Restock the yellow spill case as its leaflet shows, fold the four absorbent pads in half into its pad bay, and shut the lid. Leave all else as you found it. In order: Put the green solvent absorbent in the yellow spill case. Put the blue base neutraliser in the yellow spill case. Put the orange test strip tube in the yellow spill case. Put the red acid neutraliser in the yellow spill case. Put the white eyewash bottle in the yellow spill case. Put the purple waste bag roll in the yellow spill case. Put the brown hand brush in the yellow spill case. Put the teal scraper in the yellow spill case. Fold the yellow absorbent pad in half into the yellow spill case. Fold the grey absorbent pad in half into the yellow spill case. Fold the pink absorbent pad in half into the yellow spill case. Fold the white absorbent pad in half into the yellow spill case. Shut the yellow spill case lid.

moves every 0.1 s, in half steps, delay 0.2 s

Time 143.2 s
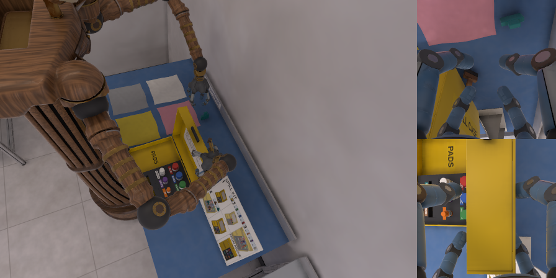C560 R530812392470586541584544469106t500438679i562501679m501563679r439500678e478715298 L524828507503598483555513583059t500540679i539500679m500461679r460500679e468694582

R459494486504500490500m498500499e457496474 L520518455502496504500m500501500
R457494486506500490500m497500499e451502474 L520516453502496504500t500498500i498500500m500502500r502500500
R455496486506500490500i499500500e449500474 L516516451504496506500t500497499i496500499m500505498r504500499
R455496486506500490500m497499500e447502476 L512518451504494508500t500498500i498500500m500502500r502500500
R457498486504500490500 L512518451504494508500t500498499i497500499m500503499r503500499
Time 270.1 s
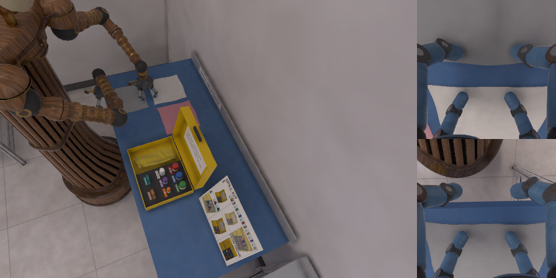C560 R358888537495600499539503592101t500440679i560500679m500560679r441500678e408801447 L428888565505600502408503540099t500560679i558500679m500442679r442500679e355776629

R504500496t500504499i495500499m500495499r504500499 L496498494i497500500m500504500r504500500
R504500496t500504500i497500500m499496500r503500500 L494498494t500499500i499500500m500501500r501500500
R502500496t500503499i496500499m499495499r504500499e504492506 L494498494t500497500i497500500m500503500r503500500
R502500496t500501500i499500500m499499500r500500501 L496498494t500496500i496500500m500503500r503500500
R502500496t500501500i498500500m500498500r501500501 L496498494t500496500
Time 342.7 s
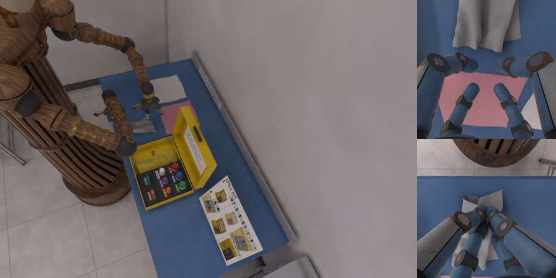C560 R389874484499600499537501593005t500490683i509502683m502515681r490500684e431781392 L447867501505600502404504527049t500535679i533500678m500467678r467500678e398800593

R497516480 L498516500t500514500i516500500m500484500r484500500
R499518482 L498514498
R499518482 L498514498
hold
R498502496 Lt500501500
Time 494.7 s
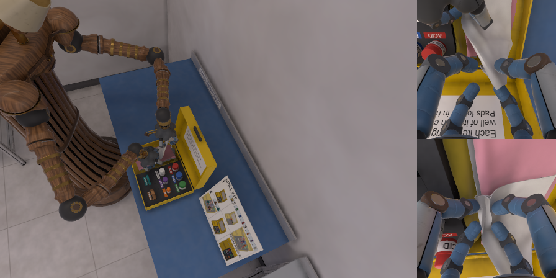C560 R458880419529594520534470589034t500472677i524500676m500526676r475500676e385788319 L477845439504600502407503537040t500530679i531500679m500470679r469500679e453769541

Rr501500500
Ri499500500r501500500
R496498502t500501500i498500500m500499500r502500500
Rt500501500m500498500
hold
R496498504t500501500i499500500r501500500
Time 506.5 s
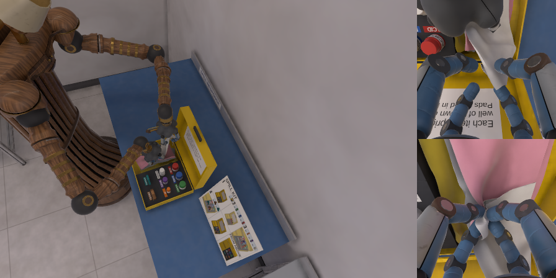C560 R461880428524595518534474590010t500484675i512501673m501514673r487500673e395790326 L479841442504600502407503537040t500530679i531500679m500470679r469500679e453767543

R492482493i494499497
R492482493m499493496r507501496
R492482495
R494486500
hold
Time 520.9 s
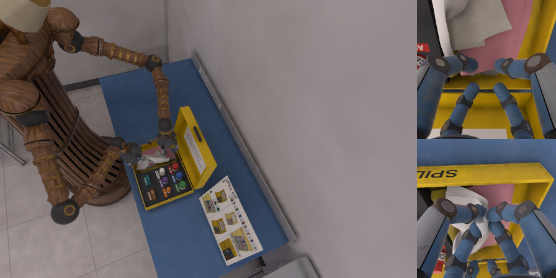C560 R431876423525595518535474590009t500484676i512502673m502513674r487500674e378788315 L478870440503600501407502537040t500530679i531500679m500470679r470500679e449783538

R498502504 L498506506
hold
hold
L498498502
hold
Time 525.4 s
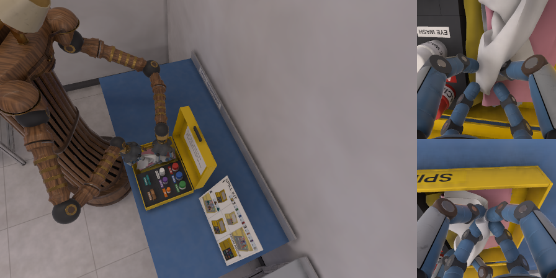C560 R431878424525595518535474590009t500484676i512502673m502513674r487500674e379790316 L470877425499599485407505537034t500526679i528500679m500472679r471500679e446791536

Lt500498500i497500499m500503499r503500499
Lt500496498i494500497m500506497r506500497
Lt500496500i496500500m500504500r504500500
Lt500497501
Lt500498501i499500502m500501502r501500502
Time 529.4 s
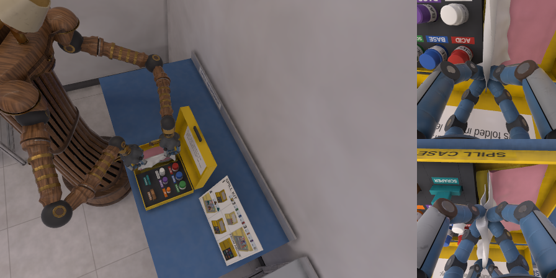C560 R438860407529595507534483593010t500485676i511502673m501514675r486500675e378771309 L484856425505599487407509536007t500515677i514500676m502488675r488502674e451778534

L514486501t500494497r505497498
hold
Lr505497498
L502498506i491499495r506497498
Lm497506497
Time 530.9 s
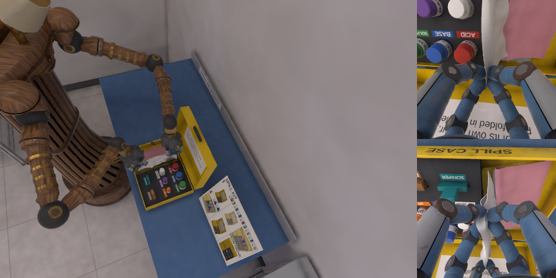C560 R440857404529595507534483593009t500485676i511502673m501514675r486501675e377768307 L487853424505599487407510536006t500514678i514500677m503489676r489503675e451776533

R502496494 L502478494
R503496492 L501472492
R502496494 L499474492
L500482496
Lr507497496
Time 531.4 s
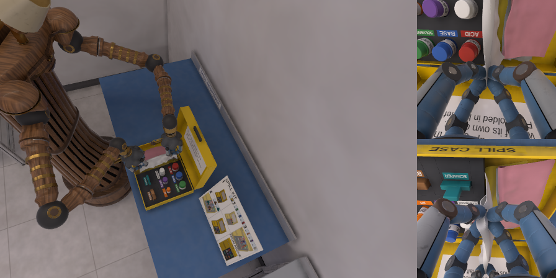C560 R441856403529595507534483593009t500485676i511502673m501514675r486501675e376767307 L487849422506599487407510536006t500514678i513500677m503489676r489503675e452774531

hold
hold
R496500502
hold
hold
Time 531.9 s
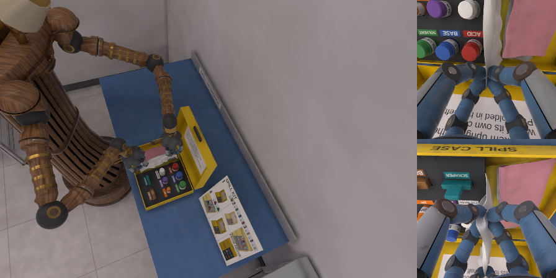C560 R441856403529595507534483593009t500485676i511502673m501514674r486501675e376766307 L487847422506599487407510536006t500514678i513500677m503489676r489503675e452773531

hold
hold
hold
hold
hold
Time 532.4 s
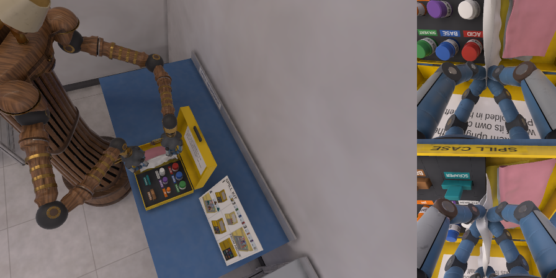C560 R441856403529595507534483593009t500485676i511502673m501514675r486501675e376766307 L487847422506599487407510536006t500514678i513500677m503489676r489503675e452773531

hold
hold
hold
hold
hold
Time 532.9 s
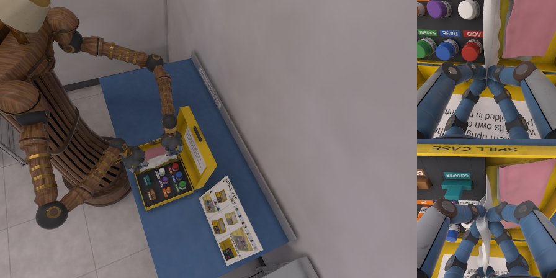C560 R441856403529595507534483593009t500485676i511502673m501514675r486501675e376766307 L487847422506599487407510536006t500514678i513500677m503489676r489503675e452773531

R491508507 L498508498
R489518511 L496518494e499504486
R489524513 L498524496
R491524515 L500522502
R489520519 L495520514
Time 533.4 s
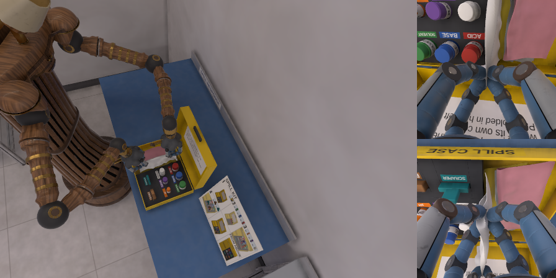C560 R440859404529595507534483593009t500485676i511502673m501513674r486501675e376768307 L487850420506599487407510536006t500514678i513500677m503489676r489503675e452774530

R488516523 L490516525
R486514525 L486512533
R486516525 L484510535
R487518521 L484514537
R489520515 L484520537e494512532
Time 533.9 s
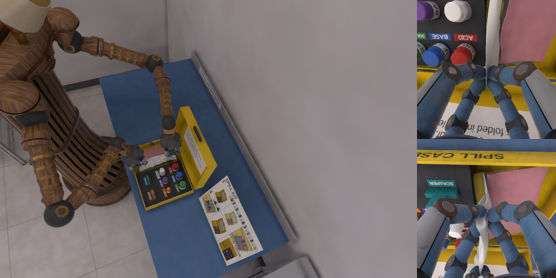C560 R438864409529595507534483593009t500485676i511502673m501513674r486501675e379774310 L485855425506599487407510536006t500514678i513500677m503489676r489503675e451777533

R491520513 L482524537e494510532
R491520515 L482524537
R489520521 L483528543
R486520527e519520517 L481532545
R486520529 L481536545
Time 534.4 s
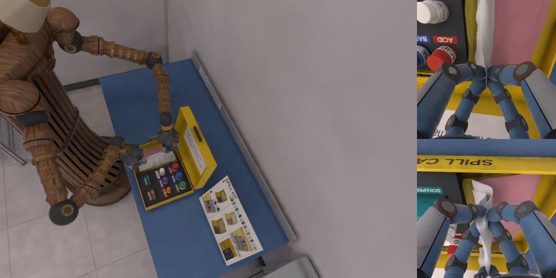C560 R436870413529595507534483593009t500485676i511502673m501513674r486501675e380780313 L480861435506599487407510536006t500514678i513500677m502489676r489503675e449781543

R486520529 L481538543
R486522525 L481538539
R486524523 L484538535e486516525
R489522517 L488536527e489514519
R491518513 L491530521e491514513
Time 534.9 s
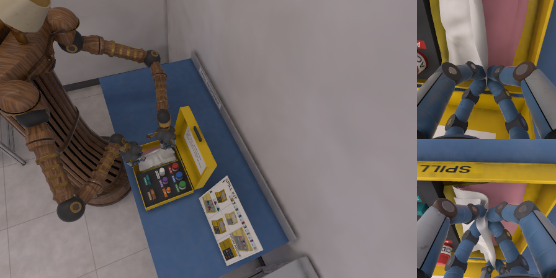C560 R433876420529596507534483593009t500485676i511502673m501513674r486501675e384787317 L476872446506599487407510536006t500514678i513500677m502489676r489503675e445787554

R493514510 L493522516
R496508506 L495514510
R496502504 L498506506
hold
hold
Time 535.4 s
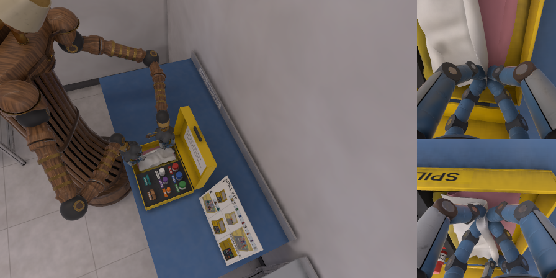C560 R432880423529595507534483593009t500485676i511502673m501513674r486501675e385791320 L474879449506599487407510536006t500514678i513500677m502489676r489503675e442791557

hold
L496498502t500494496i491500495m498506496r505497497
L494498502t500498498i497500498m498501499r500497500
L494498504t500508501i508500501m497489502r489497503
L494498506t500505502i506500502m498492503r491497504
L494498506t500511501i512500502m498486503r485498503
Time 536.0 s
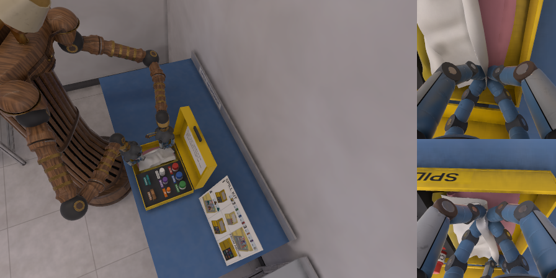C560 R432880423529596507534483593009t500485676i511502673m501513674r486501675e385791320 L473879449506599487407510536007t500515677i514500677m502488676r488502676e442791558

L494494504t500512501i513500502m500486502r486500502
L496488502t500510500i511500500m500489501r490500500
L498482502m500494500
L496472504
L494462504
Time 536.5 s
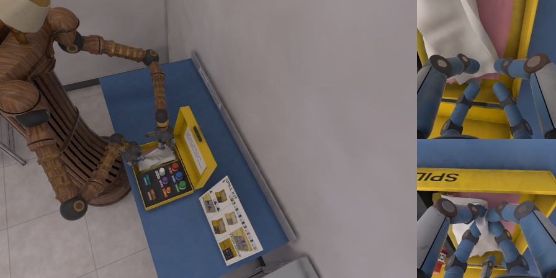C560 R432880423529595507534483593009t500485676i511502673m501513674r487500675e385791320 L473877450506599487407510536040t500530679i529500679m500470679r470500679e442791559

L494452504e510474503
L496446502e512470503
L496452500e510476501
L494464500
L496480500
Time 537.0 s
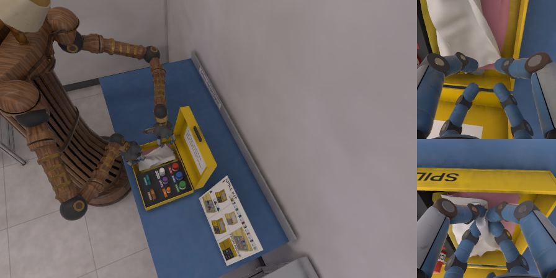C560 R432880423529595507534483593009t500485676i511502673m501513674r487500675e385791320 L472866450506599487407510536042t500531679i531500679m500469679r470500679e444785560

hold
L498498502
hold
Rm499492496r509500495
R500498506t500506497i494498497m499493496r508500495
R501496510t500505498i495498498r507500496
R501496512t500501499i500498500m499498499r503500498
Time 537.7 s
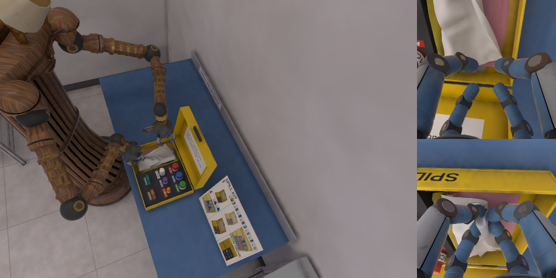C560 R432880423529595507534483593009t500485676i511502673m501513674r487500675e385791320 L471862450506599487407510536042t500531679i531500679m500469679r470500679e444783561

R499494514t500496501i506499503m499505502r496500502
R499494514t500487502i517499505m499515504r485500504
R499492514t500484503i520499505m499519504r481500504
R497490516m500514503
R493486520t500495501i507500501m500507501r493500501
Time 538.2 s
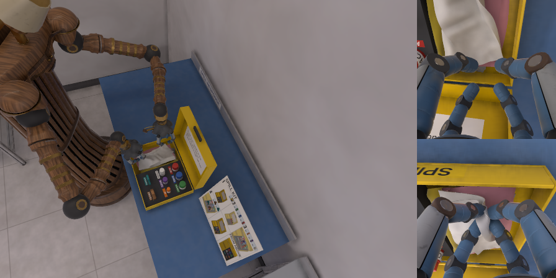C560 R432879426529595507534483593019t500480677i517501676m500518676r482500677e387793322 L471862450506599487407510536042t500531679i531500679m500469679r470500679e444783561

R491480521t500499500i502500500
R491474521
R491468521
R491460517
R489450509
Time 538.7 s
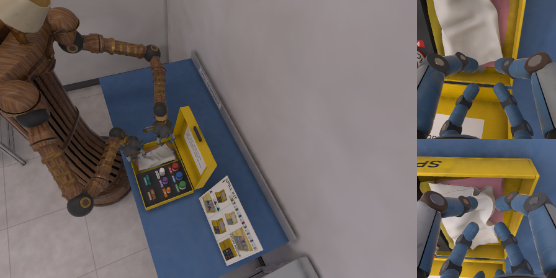C560 R431875430529595507534483593044t500468679i532500679m500532679r468500679e391794325 L471862450506599487407510536042t500531679i531500679m500469679r470500679e444783561

R490446503
R492466501
R496488502
hold
hold
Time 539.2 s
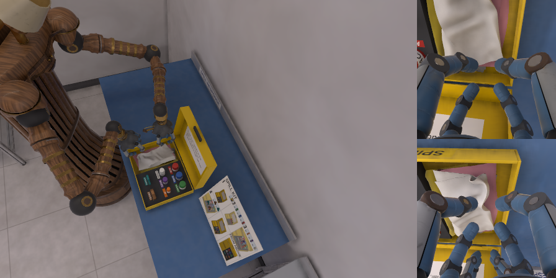C560 R429863432529595507534483593044t500468679i532500679m500532679r468500679e394791325 L471862450506599487407510536042t500531679i531500679m500469679r470500679e444783561

R499488490 L502502498502500500500t500498499i498500499m500502499r502500499
R497476478t500499500i501500500m500501500r499500500 L504506494504500500500t500495498i494500498m500506498r506500498
R498466466 L505510488506500500500t500496500i496500500m500504500r503500500
R499460456t500498500i502500500m500502500r498500500 L505512486508500499500t500499499i498500499m500502499r502500499
R501452450500500502500i502500500m500502500e469442458 L509514487510500499500t500501501i501500501m500499501r499500501
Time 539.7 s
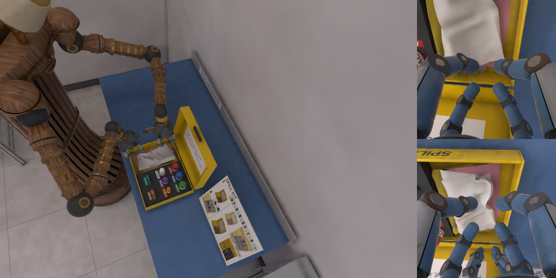C560 R429860429529595507534483593045t500468679i532500679m500532679r468500679e392789323 L472864449505599489407509536036t500528678i528500677m500472678r473500678e445783559

R507448446t500498500i502500500m500502500r498500500 L511516485510500499500t500497501i497500501m500503501r503500501
R516450445500500502500t500498500i502500500m500502500r498500500 L511518485510500499500t500497501i498500501m500502501r502500501
R522452445i502500500m500502500r498500500 L509518487508500499500t500496500i496500500m500504500r504500500
R528452446502500504500t500498500i502500500m500502500r498500500 L507518488508500499500t500495500i495500500m500505500r505500500
R533452450i502500500m500502500r498500500 L507520488506498498500t500495500
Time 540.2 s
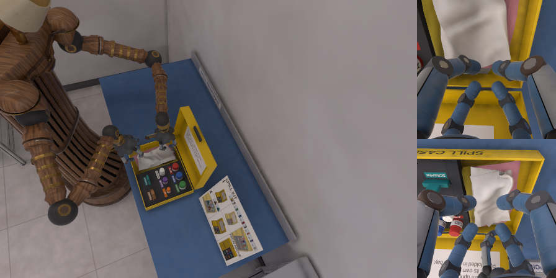C560 R431847414528596507534483593050t500465679i535500679m500535679r465500679e382774311 L475869445506600498407506537030t500525679i525500679m500475679r475500679e448783548

R539454452502500504500t500498500i503500500m500503500r497500500 L507522488t500496500i496500500m500505500r505500500
R543456455502500504500t500498500i502500500 L507524490502500498500t500498499i497500499m500503499r503500499
R545458455502500504500t500497500i503500500m500503500r497500500 L505526492t500495498i493500497m500507497r507500497e499506478
R545458457502500504500 L502526494t500499500i499500500m500501500r501500500e499506482
R545458459i501500500m500501500 L504522496t500498499i496500498m500504498r504500498
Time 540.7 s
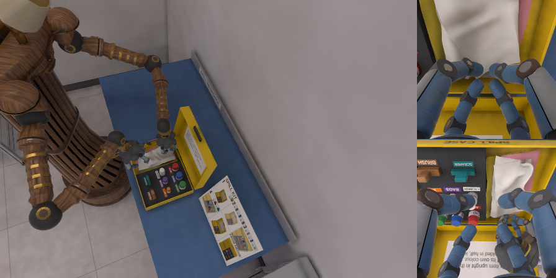C560 R442835400524597509535483592056t500462679i538500679m500538679r462500679e373760305 L478875441506600503407505537019t500519678i520500678m500481678r481500678e448784540

R545458463500500502500 L502520498498500500500t500495497i493500496m500508496r508500496
R542464469 L502518500t500501501i501500501m500499501r499500501
R540470477e512476503 L500516502t500499500i499500500m500502500r502500500
R531476482 L500512502t500497499i496500498m500505498r504500498
R523480487 L500510502t500502501i502500502m500497502r497500502
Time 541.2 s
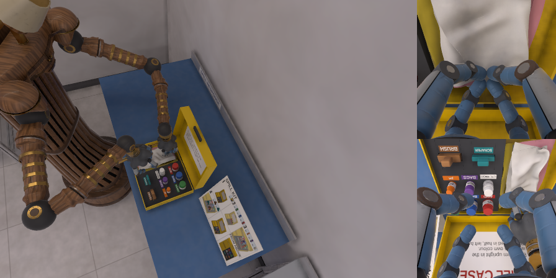C560 R454825390521597510535483592059t500460679i539500679m500539679r460500679e372752303 L479881440506600503407505537010t500516677i515500676m500486676r486500676e447787537

R510488493
hold
L498498502
hold
hold
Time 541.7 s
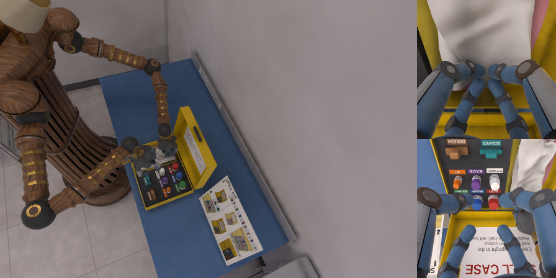C560 R459821387521597510535483592059t500460679i539500679m500539679r460500679e373748303 L479883440506600503407505537015t500518678i517500678m500483679r483500679e447788536

L500500498
L503502492
L503500486
L503498484
L505496484
L505496486
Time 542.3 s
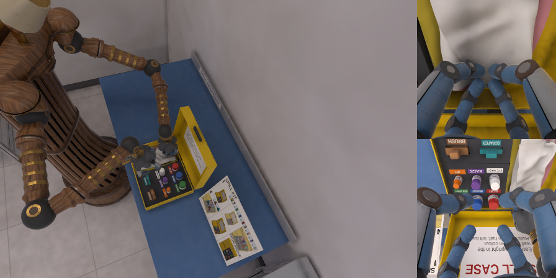C560 R459821387522597510535483592059t500460679i539500679m500539679r460500679e373748303 L480884438506600503407505537016t500518679i517500679m500483679r483500679e447789534

L503496492e503492484
hold
hold
hold
hold
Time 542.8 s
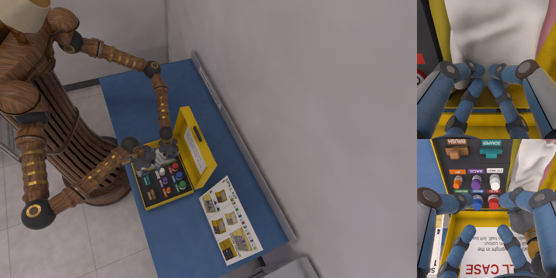C560 R459821387522597510535483592059t500460679i539500679m500539679r460500679e373748303 L481883435506600503407505537016t500518679i517500679m500483679r483500679e448787531

R491512513500500498500t500499500i501500500m500501500r499500500
R482528523502500494500t500498500i502500500m500502500r498500500
R474542532503500492500
R468550536503500492500t500498500i502500500m500502500
R463558542505500492500t500498500i502500500m500502500r498500500
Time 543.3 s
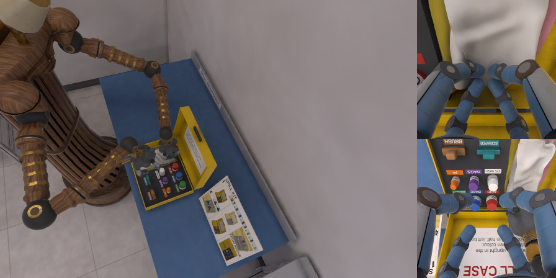C560 R457825389523597510534482592061t500460679i540500679m500540679r460500679e372751303 L481883435506600502407505537016t500518679i517500679m500483679r483500679e448787531

R463560544505500490500i502500500m500502500
R463564544503500490500t500498500i503500500m500503500r497500500e488560505
R465566544503500492500
R471566548502500494500
R479566553502500496500
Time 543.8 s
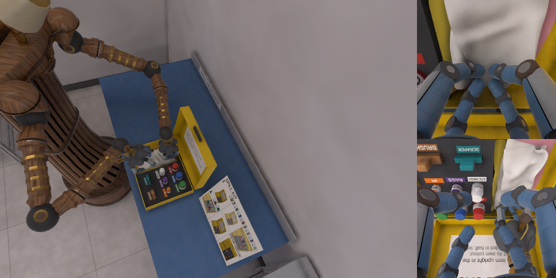C560 R449841400531594514533476591067t500457679i543500679m500543679r457500679e369766304 L481883435506600502407505537016t500518679i517500679m500483679r483500679e448787531

R484564555
R487564553
R491564550
R495562544
R500560534
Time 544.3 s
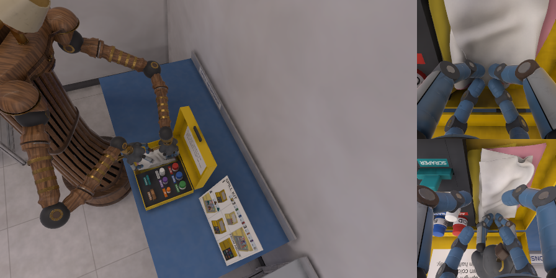C560 R444859413534593515532474591069t500456679i545500679m500545679r455500679e372784311 L481883435506600502407505537016t500518679i517500679m500483679r483500679e448787531

R504556524
R507546516
R505536510
R506530504
R502526504
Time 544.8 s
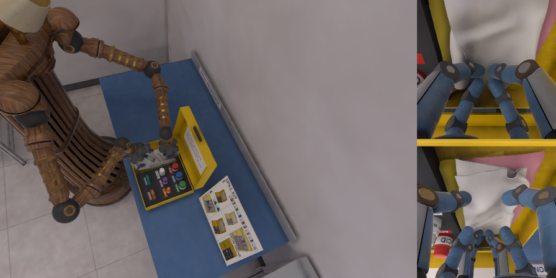C560 R444875421534593515532474591069t500456679i545500679m500545679r455500679e376796318 L481883435506600502407505537016t500518679i517500679m500483679r483500679e448787531

R500524504
R500520502
hold
R498504502t500499500
Rt500498500
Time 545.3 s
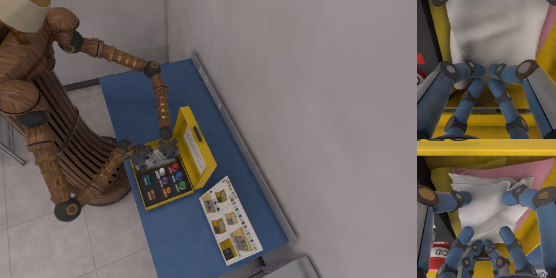C560 R446883422534593515532474591069t500456679i545500679m500545679r455500679e376800320 L481883435506600502407505537016t500518679i517500679m500483679r483500679e448787531

hold
Rt500497501
Rt500497501
R498504502
L500496498
R498502504500496498500t500496502i501499500 L502494494
R498502506 L502492494
R498504506502496500500 L500492494
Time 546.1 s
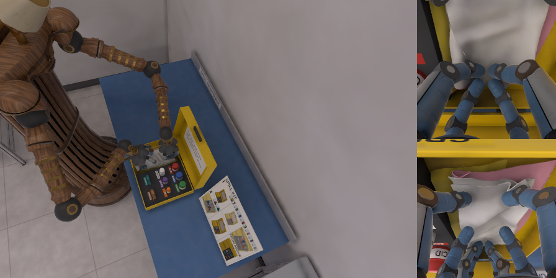C560 R446883422534593515532474591068t500457678i544500679m500545679r455500679e376800320 L481883435506600502407505537016t500518679i517500679m500483679r483500679e448787530

R498504506502494500500 L500494494
R496504506 L502496496
Rt500497501 L500496498
hold
Ri502500500 L498498502
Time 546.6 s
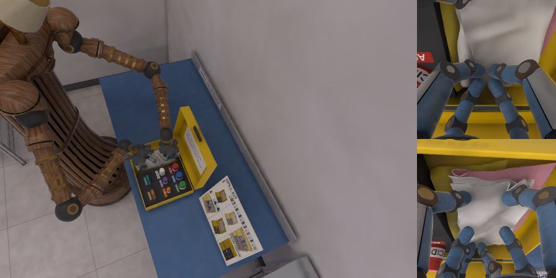C560 R445883423533593515528475593070t500455679i544500679m500545679r455500679e377799320 L482882433506600503407505537016t500518679i517500679m500483679r483500679e448787528

hold
L498498504498500498500
L498498506486500493500
L495498508473500488500
Ri502499501 L493500512467500486500
